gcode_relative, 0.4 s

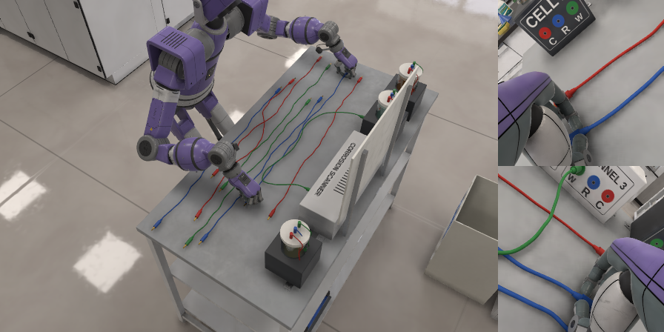R 456 -334 -4, 1 -9 -100, 100 4 1, 0, tips 18 37 105, 19 57 107, 6 43 69, -10 40 61. L 427 444 -4, 0 7 -100, -100 -2 0, 0, tips 18 -37 105, 19 -57 107, 7 -43 68, -10 -40 60. Base. Camera 1019 -1069 1331, -38 50 -78, 82 57 -3

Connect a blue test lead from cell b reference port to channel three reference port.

T1 G91 G1 X-0.4 Y4.7 Z15.0
T1 M100 (index) -0.7 -1.1 -1.3
T1 M100 (middle) 0.1 0.1 -3.7
T1 M100 (ring) 0.0 1.0 -3.3
T2 G91 G1 X0.7 Y-5.8 Z17.2 A0.0 B0.0 C0.0 S0.3
T2 M100 (index) 0.1 1.1 -1.0
T2 M100 (middle) 0.0 -0.1 -3.8
T2 M100 (ring) 0.0 -1.5 -2.9
